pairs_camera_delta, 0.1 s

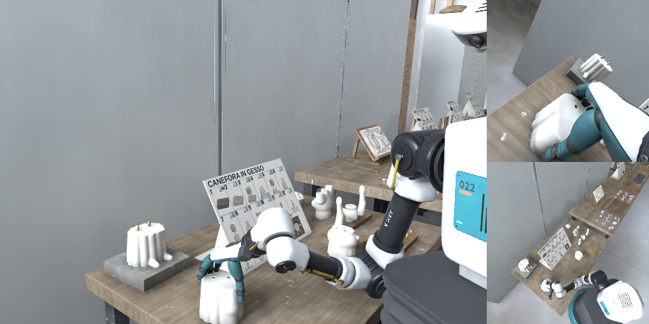R -55 302 950, -15 94 29, -87 -27 42, 96, tips 19 -13 123, 21 100 124, 3 97 126, -13 90 122, -28 87 109. Base. Camera 585, 1 -97 -22

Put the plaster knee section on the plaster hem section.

position x=-13 y=-22 z=-5 rotation rx=+0.5 ry=-1.3 rz=-0.9 grip=-14 thumb thumb_x=-5 thumb_y=+31 thumb_z=+3 index index_x=+0 index_y=-21 index_z=+2 middle middle_x=+1 middle_y=-23 middle_z=-2 ring ring_x=+0 ring_y=-3 ring_z=+0 little little_x=+0 little_y=-1 little_z=+0 | base forward=+0 left=+0 turn_left=+0.0
